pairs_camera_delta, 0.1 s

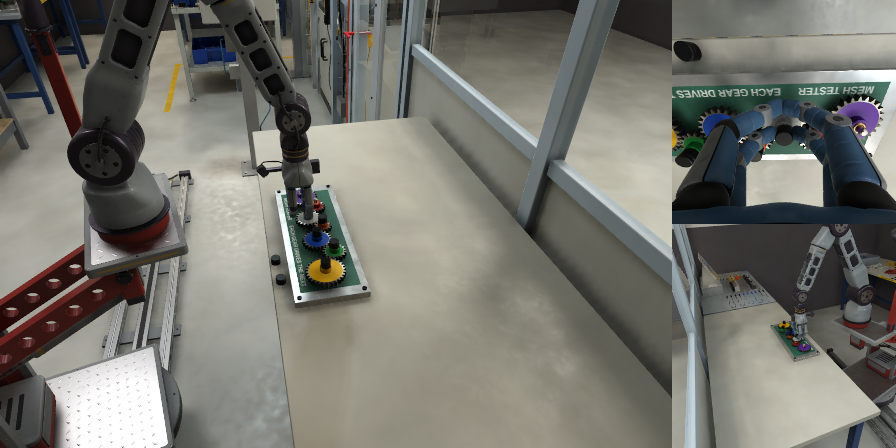R -88 -33 1110, 2 80 60, -20 -59 78, 0, tips 19 -6 144, 18 4 142, -18 15 146, -18 -16 146. Base. Camera 1548, 0 -80 -60

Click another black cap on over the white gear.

position x=+0 y=+4 z=+2 rotation rx=-0.1 ry=-0.4 rz=+0.5 thumb thumb_x=+0 thumb_y=+3 thumb_z=-2 index index_x=+0 index_y=-5 index_z=-3 middle middle_x=+0 middle_y=-17 middle_z=-7 ring ring_x=+0 ring_y=+18 ring_z=-7 | base forward=+0 left=+0 turn_left=+0.0
